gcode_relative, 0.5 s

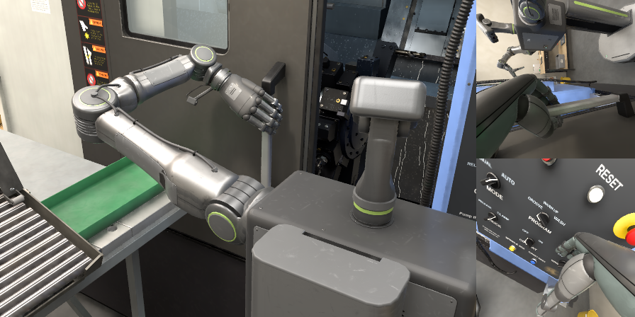R 338 -369 1289, 0 0 -100, 100 0 0, 114, tips 18 -13 147, 25 124 148, 5 125 149, -15 125 145, -33 123 122. L 491 442 1177, 61 -44 -66, 60 80 1, 14, tips 17 -42 146, 23 -78 149, 5 -69 149, -15 -67 145, -32 -69 129. Camera -669 -224 1754, 75 49 -45, 55 -84 0

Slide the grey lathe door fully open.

T2 G91 G1 X0.5 Y13.8 Z1.0 A0.0 B0.0 C0.0 S0.1
